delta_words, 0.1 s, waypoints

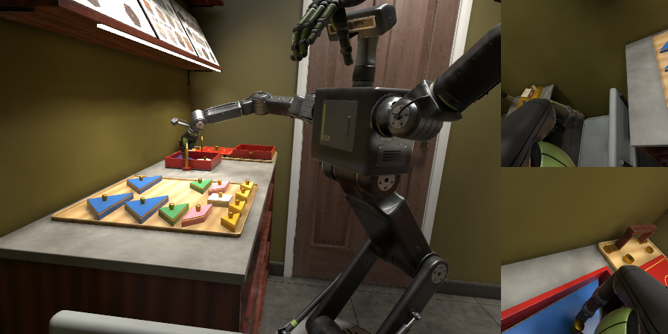R -310 291 1518, -14 99 2, -42 -8 90, 2, tips 14 33 124, 16 56 126, 6 45 63, -10 43 56, -22 42 51. L 135 -80 633, 0 100 0, 93 0 38, 96, tips 15 12 123, 21 -106 124, 4 -106 125, -13 -107 122, -28 -104 102. Base. Camera 1196, 1 22 98, 100 -4 0

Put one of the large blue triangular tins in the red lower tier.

R left 1 tipaway 1 cw 1 close 2t502515495i503485494m500500500r501500500l500500500 L right 0 B501500500
